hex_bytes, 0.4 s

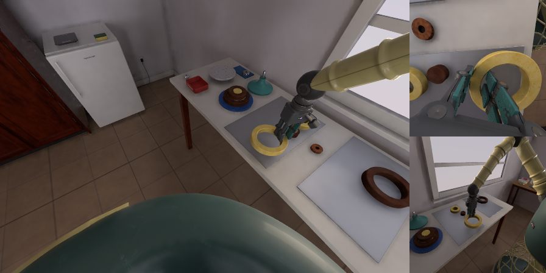R 330 516 424, 0 100 0, -97 0 -23, 29. Camera 601, 0 79 62, 100 0 0

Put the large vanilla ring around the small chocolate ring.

68C8205F9800800800FF9
